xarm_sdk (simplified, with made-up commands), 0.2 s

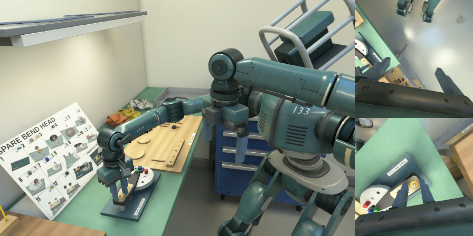R 625 -213 85, 0 1 -100, 95 32 1, 28. L 414 47 327, 0 0 -100, 0 100 0, 110. Base. Camera 779 442 662, -46 -78 -43, -85 53 -4
right.set_servo_cartesian([625.0, -213.1, 85.1, 179.7, -0.5, 108.8])
right.set_gripper_position(219)
left.set_servo_cartesian([414.5, 46.6, 327.2, -179.9, 0.0, -179.9])
left.set_gripper_position(850)
base.move(0.0, 0.0, 0.0)

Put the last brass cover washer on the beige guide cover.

right.set_servo_cartesian([612.4, -227.2, 123.1, 179.7, -0.5, 107.8])
right.set_gripper_position(338)
left.set_servo_cartesian([414.2, 46.5, 327.5, -180.0, 0.0, -179.9])
